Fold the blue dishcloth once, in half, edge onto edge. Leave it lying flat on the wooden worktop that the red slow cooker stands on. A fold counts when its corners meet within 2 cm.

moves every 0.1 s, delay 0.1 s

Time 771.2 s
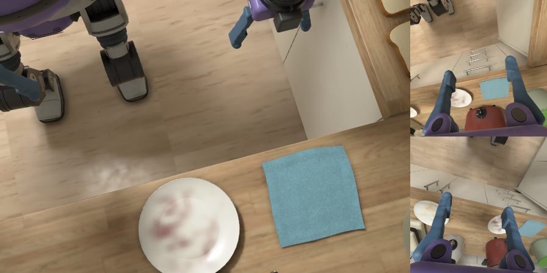C577 R428662295500600500597500526100e349617297 L530676329500600500597500526100e533619409

hold
R500503500 L500503500
R500510500e500509500 L500510500e500509500
R500518500e500518500 L500518500e500518500
R500522500e500522500 L500522500e500522500
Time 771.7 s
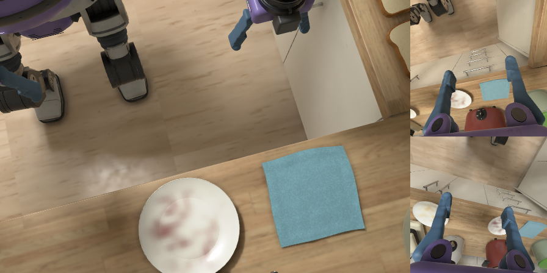C577 R428666295500600500597500526100e349621297 L530681329500600500597500526100e533623409

R500522500e500521500 L500522500e500521500
R500519500e500520500 L500519500e500520500
R500511500e500514501 L500511500e500515500
L500504500
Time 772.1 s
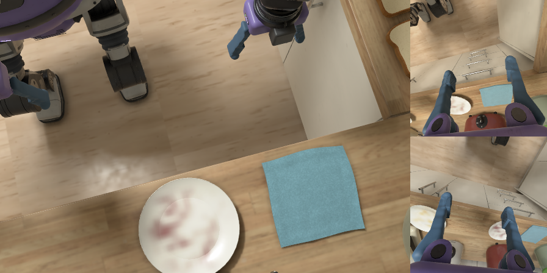C577 R428674295500600500597500526100e349630297 L530689329500600500597500526100e533632409

R500500500
hold
hold
hold
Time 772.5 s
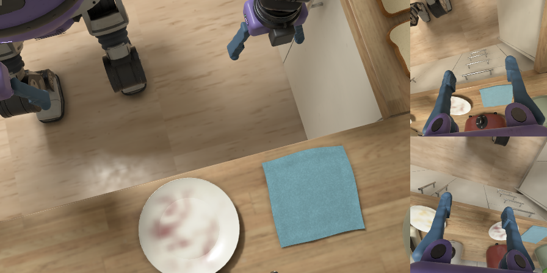C577 R428674295500600500597500526100e349630297 L530689329500600500597500526100e533632409

L501501491498500500489
L502501481496500499478
L503502473494500498500
L503503467492501498479
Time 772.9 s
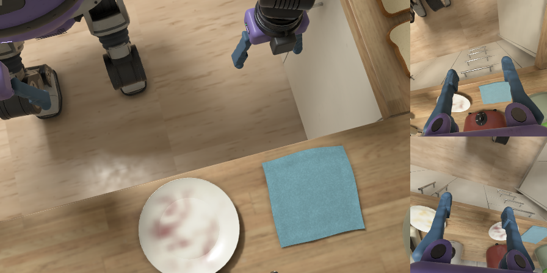C577 R428674295500600500597500526100e349630297 L530689322501600495597500526078e532629404

L504503460490501498500
L504504454489500497489
L505505452489500497500
L505505451488501497488
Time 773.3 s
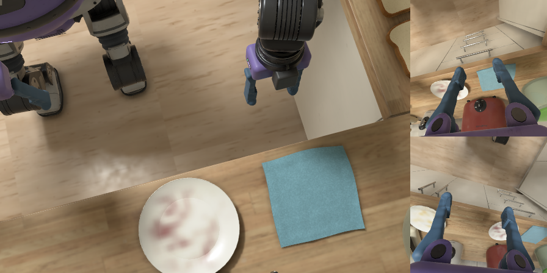C577 R428674295500600500597500526100e349630297 L532691303505598481597500525056e529626393

L505506451488501497500
L506508451488500497489
L505510452488500497500
L505512454488501497497
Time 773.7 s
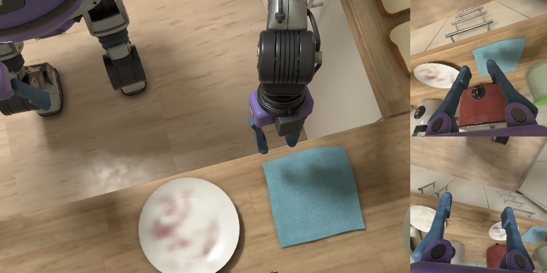C577 R428674295500600500597500526100e349630297 L534695281509593465597500524033e527627379

L505515458488501497500
L504517463490500497500
L503518473493500498500
L502517481
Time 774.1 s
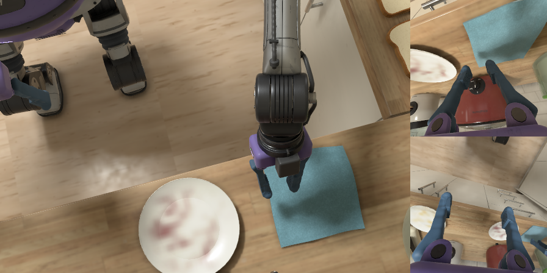C577 R428674295500600500597500526100e349630297 L535702266511588453597500523030e524632368

L502515490
L501511496
L500506499
hold
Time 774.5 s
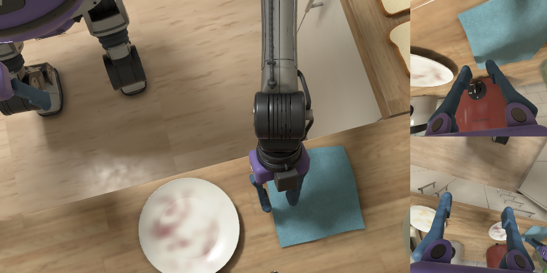C577 R428674295500600500597500526100e349630297 L536707263511587452597500523030e524634365

hold
hold
L502508502
L502517503
L502519502
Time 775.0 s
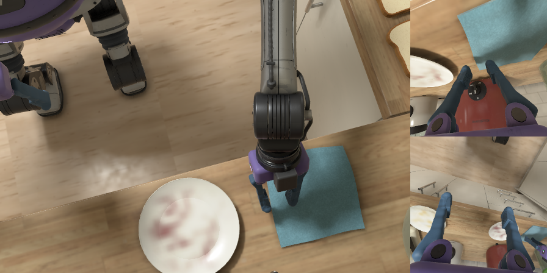C577 R428674295500600500597500526100e349630297 L536710263512587452597500523030e524636365

L501516501
L501512500
L500508500
hold
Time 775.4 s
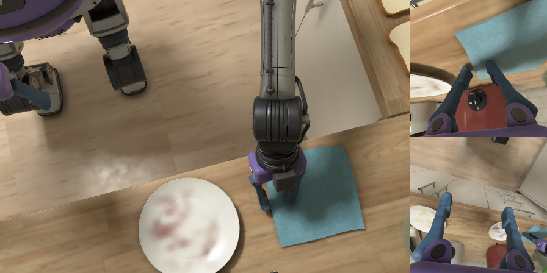C577 R428674295500600500597500526100e349630297 L537715263512587452597500523030e524638364

hold
L501503501500499501492
L502502501500499501485
L503502501
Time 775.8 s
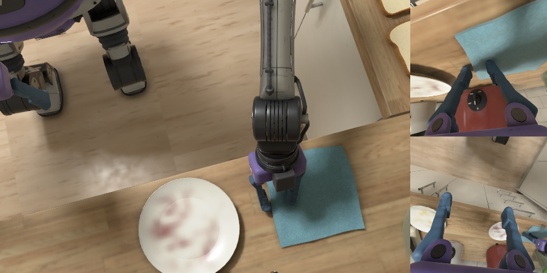C577 R428674295500600500597500526100e349630297 L537715263512586451597500524028e524638364

L503502501501500500481
L503501501
L503501501500500500495
L503501501
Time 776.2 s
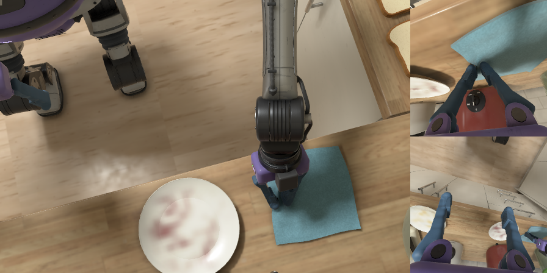C577 R428674295500600500597500526100e349630297 L538716264512587452597500524001e525638365

L503501500
L503501500
L503501501
L502500501
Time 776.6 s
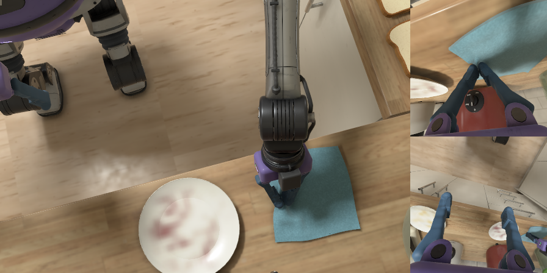C577 R428674295500600500597500526100e349630297 L539716264512587452597500524001e525639365

L501498500
L501493500
L503487500
L506483501500501500500
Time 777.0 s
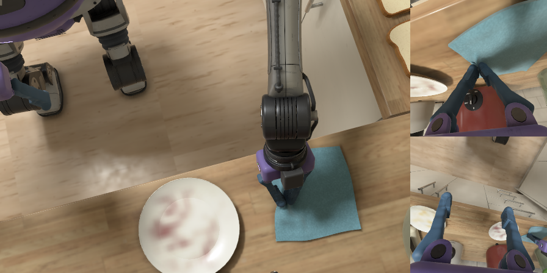C577 R428674295500600500597500526100e349630297 L540713264512587452597500524001e525638366

L510482502
L514484503500501500500
L515488503500502500500
L513493503
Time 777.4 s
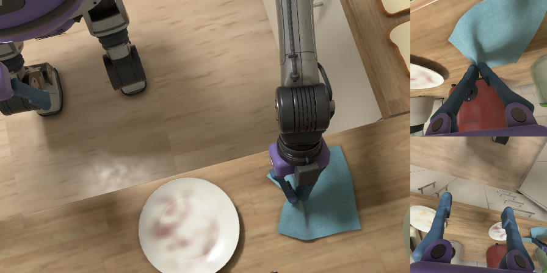C577 R428674295500600500597500526100e349630297 L546706266511587452598500522001e526637369

L509496502
L505498501
hold
hold
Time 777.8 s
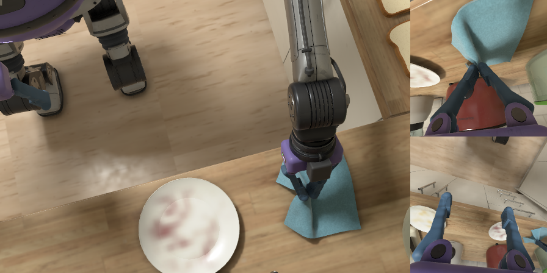C577 R428674295500600500597500526100e349630297 L548705266511587452598500521001e527638369

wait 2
L506498501500501500500
L513497503500502500500
L519500505500503500500
L521503505500504500500e502507501
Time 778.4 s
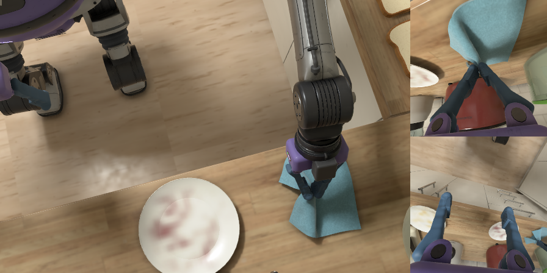C577 R428674295500600500597500526100e349630297 L552704267510587451598500519001e528640370

L520508505500504500500e501506498
L517511504500503500500e501508498
L512514503500502500500e501508496
L508514502499502500500e499503496
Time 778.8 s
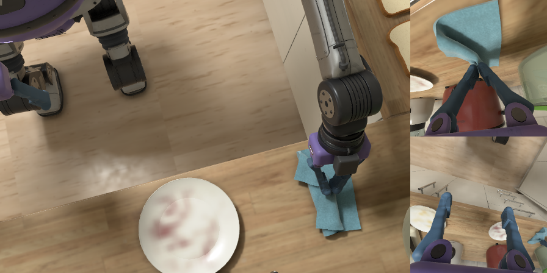C577 R428674295500600500597500526100e349630297 L560708269507587451599500514001e528643369

L504512501e498499495
L501508500e498499496
L500504500
L500502500
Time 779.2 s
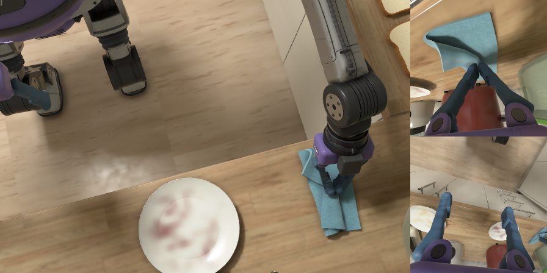C577 R428674295500600500597500526100e349630297 L562713269506587450599500513001e528643368

hold
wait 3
L499501500
hold
hold
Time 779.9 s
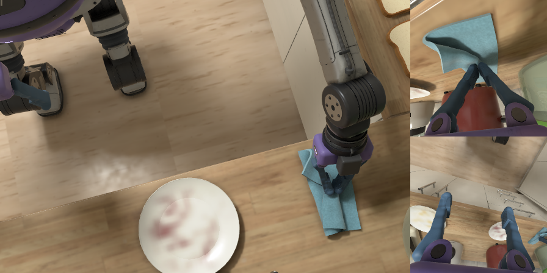C577 R428674295500600500597500526100e349630297 L561713269506587450599500513001e528643367

L500500500501501500500
hold
L500501500500500500500
hold
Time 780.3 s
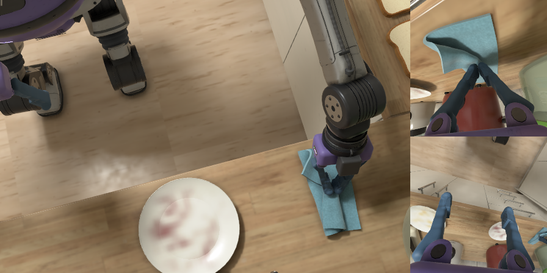C577 R428674295500600500597500526100e349630297 L561713269506587451599500512001e527643367

L500500500500500500512
hold
hold
hold
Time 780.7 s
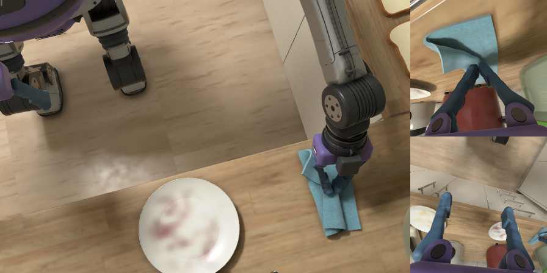C577 R428674295500600500597500526100e349630297 L561713269506587451599500512009e527643367

L503498501500500500516
L508495502
L511490504500500500516
L511483507
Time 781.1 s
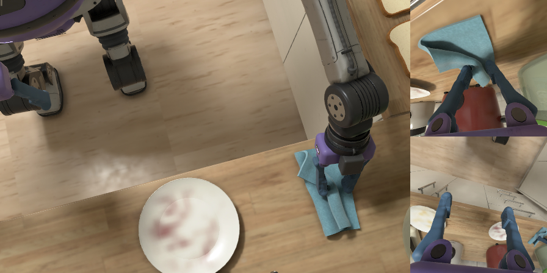C577 R428674295500600500597500526100e349630297 L563711270506587451599500512033e528643368

L510474510500500500515
L506467512
L501464513500500500515
L498462514e500479518
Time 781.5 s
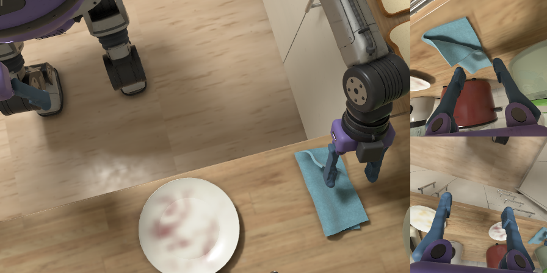C577 R428674295500600500597500526100e349630297 L567699274506587451599500512062e529638374

L495465514500500500515
L493470513
L494476511501500500515
L494481508
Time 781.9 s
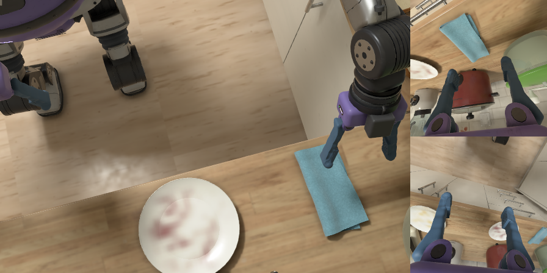C577 R428674295500600500597500526100e349630297 L565685280506587450599500512090e529630381

L496489506
L498496503
L500500501500500501500
hold
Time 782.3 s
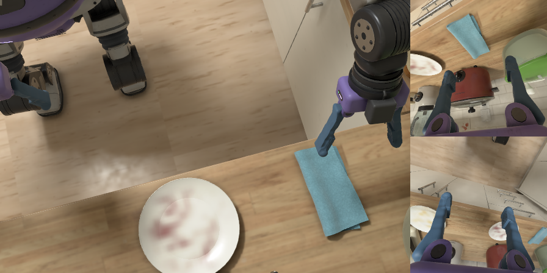C577 R428674295500600500597500526100e349630297 L563681282506587451599499512100e529629383

L500500500
R500502500 L499502500
R500509500e500509500 L500509499e499508500
R500517500e500518500 L500518500e499517500
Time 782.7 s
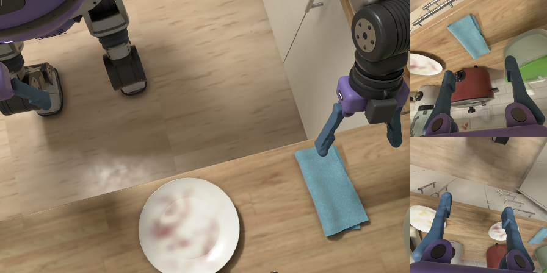C577 R428675295500600500597500526100e349631297 L563681282506587451599500512100e529631383

R500521499e500522500 L500521500e500521500
R500519500e500519500 L500518499e500520500
R500513500e500514500 L500513500e500514500
R500505500
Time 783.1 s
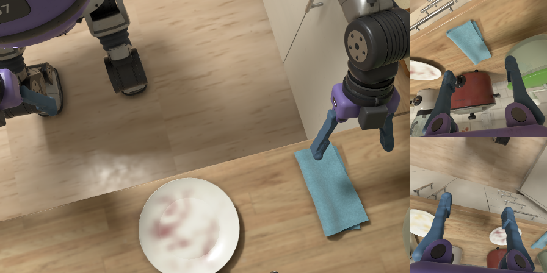C577 R428684295500600500597500526100e349640297 L563690282506587451599500512100e529639383

hold
hold
hold
hold
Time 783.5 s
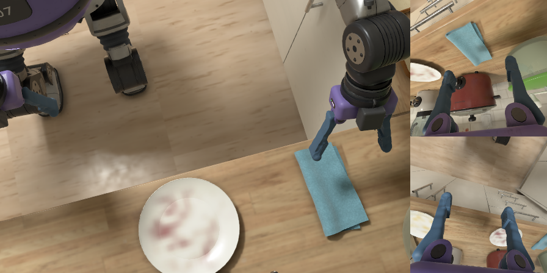C577 R428684295500600500597500526100e349640297 L563690282506587451599500512100e529639383

L503504494500497500483
L505507488500495500467
L507509484500494500500
L508512482500492500464
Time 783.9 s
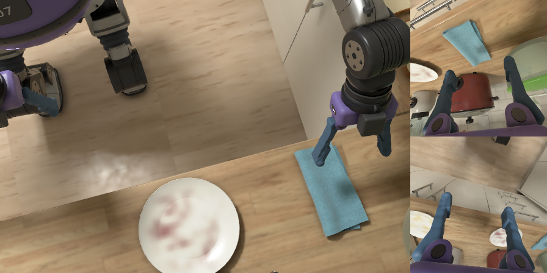C577 R428684295500600500597500526100e349640297 L565693279508587451599500517073e527640378

L509516481500490500500
L509520481500490499481
L507524484499490499500
L505526489499491500495
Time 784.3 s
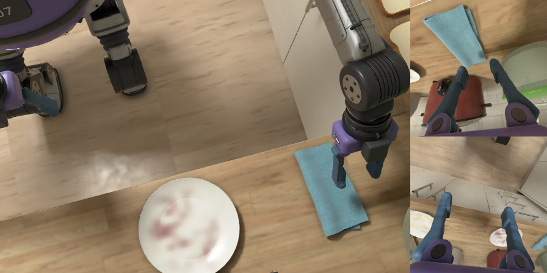C577 R428684295500600500597500526100e349640297 L568700271515587453595500531034e524644367

L504524494500495500500
L502522497
L500518498
L500515500
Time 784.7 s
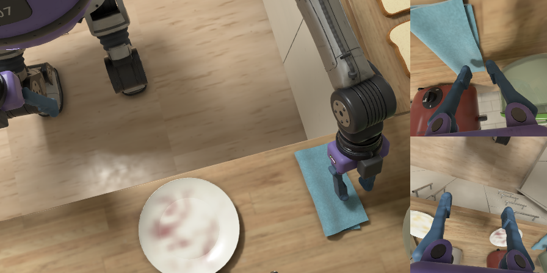C577 R428684295500600500597500526100e349640297 L570711268518587454593500537030e524648364

L500511500
L500507500
hold
hold
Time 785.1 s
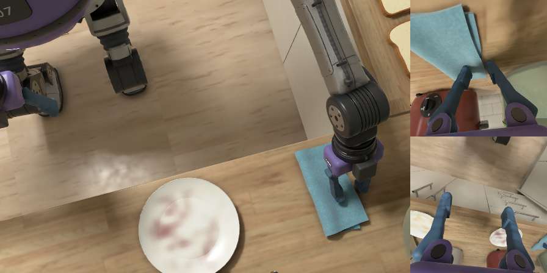C577 R428684295500600500597500526100e349640297 L570715268518587454593500537030e524649364

L500501500
hold
L500501500500499500492
L499501500
L498501499500500500485
L498501499
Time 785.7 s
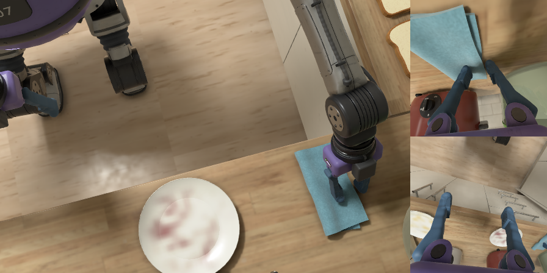C577 R428684295500600500597500526100e349640297 L569715268518587454593500538016e524649364

L498501499500500500493
L497500498
L497500498500500499495
L497500499
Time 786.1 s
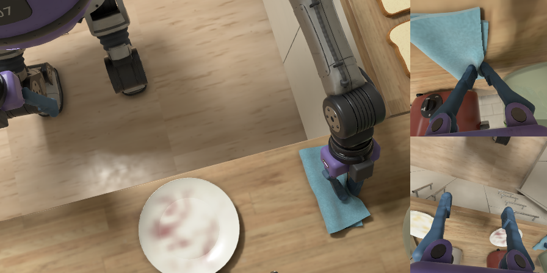C577 R428684295500600500597500526100e349640297 L568715268518587454593500538007e524649363

L498500499
L498500499
L497500499
L498498499
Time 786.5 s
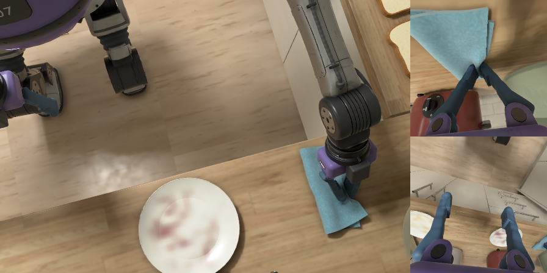C577 R428684295500600500597500526100e349640297 L567715267519587454593500538003e524648363

L500495499
L500491500
L500490500
L500494500
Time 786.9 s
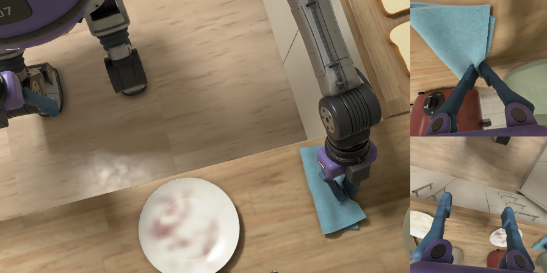C577 R428684295500600500597500526100e349640297 L567712267519587454593500537003e524647364

L500498500
hold
hold
hold
hold
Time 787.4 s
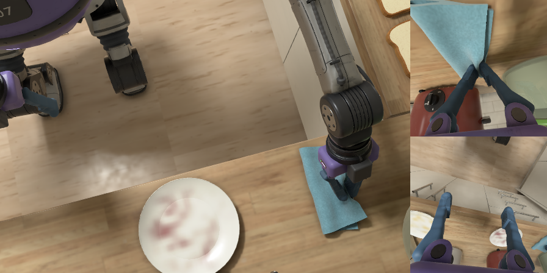C577 R428684295500600500597500526100e349640297 L567711267519587454593500537003e524647364

L501499500
hold
L500500500
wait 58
L499499496500508501500
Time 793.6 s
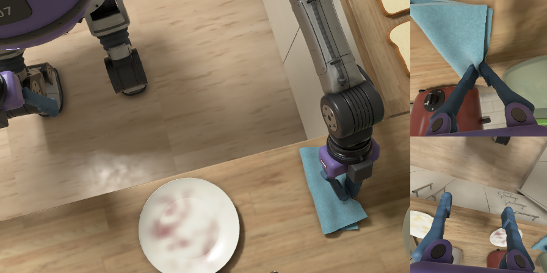C577 R428684295500600500597500526100e349640297 L567711267519587454593500537003e524647364

L497498493500515501500
L497503493500516500500e498510492
L498506494500514500500e492504488
L499503496500509500500e493501491
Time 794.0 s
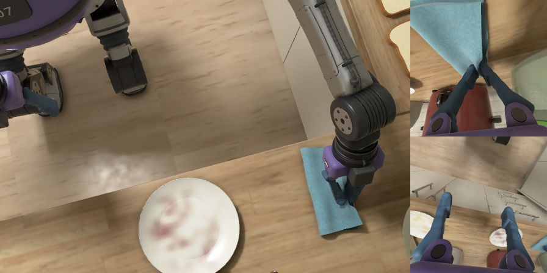C577 R428684295500600500597500526100e349640297 L566712264508587451599500516003e522651360

hold
hold
hold
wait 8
L500500500500500500510
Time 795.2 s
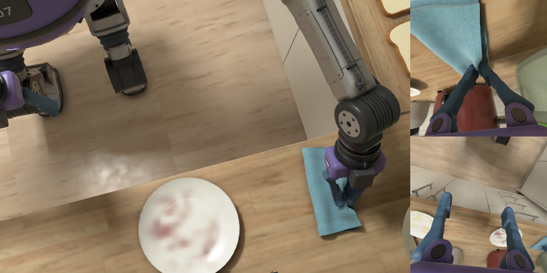C577 R428684295500600500597500526100e349640297 L566712264507587451599500514003e522651359

hold
hold
hold
L502499500500500500516
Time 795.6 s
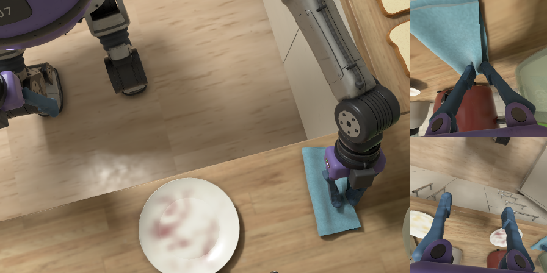C577 R428684295500600500597500526100e349640297 L566712264507587451599500514013e522651359

L507496502
L510490504500498500516e497496499
L512483508500492500500e499489505
L509474511500487500515e502483514
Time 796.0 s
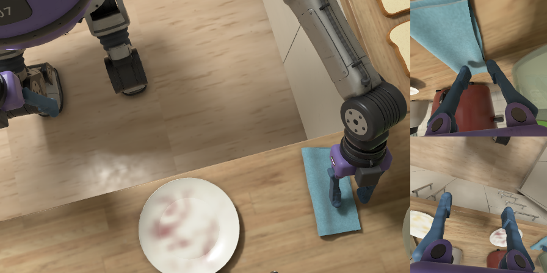C577 R428684295500600500597500526100e349640297 L569709265508587451599500517043e522649360

L505468516500485500500e504477521
L500464519500486500515e502472525
L495463521500487500500
L492466522500490500515
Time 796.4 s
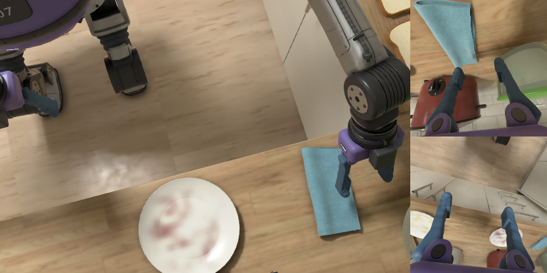C577 R428684295500600500597500526100e349640297 L570694272518587453593500537072e522637370

L490472521501495500500
L490478518501499500515
L491484514
L493489510
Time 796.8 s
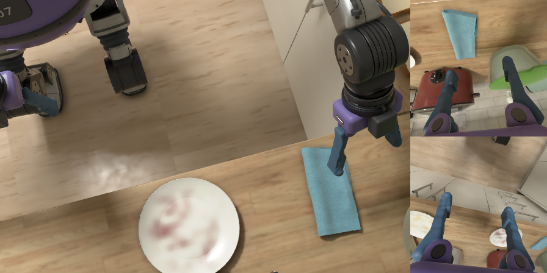C577 R428684295500600500597500526100e349640297 L566683281522586455590500543100e522629380

hold
L499499500
hold
hold
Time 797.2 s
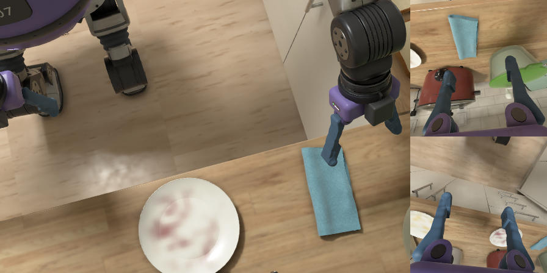C577 R428684295500600500597500526100e349640297 L565681283522587455590500543100e522628381

hold
L500500500
hold
hold
